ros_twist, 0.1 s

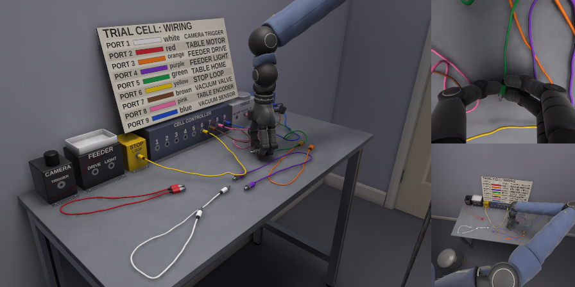R 560 -461 8, 0 0 -100, -64 77 -1, 4, tips 0 -15 158, 15 11 160, -15 12 160. Camera 329 552 505, 33 -85 -41, -93 -36 0

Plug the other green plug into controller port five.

twist: {linear: {x: 0.051, y: 0.007, z: 0.073}, angular: {x: -0.08, y: -0.03, z: -0.35}}
gripper: {position: 0.000}
thumb: {thumb_x: 0.000, thumb_y: 0.000, thumb_z: 0.000}
index: {index_x: 0.000, index_y: 0.000, index_z: 0.000}
middle: {middle_x: 0.000, middle_y: 0.000, middle_z: 0.000}
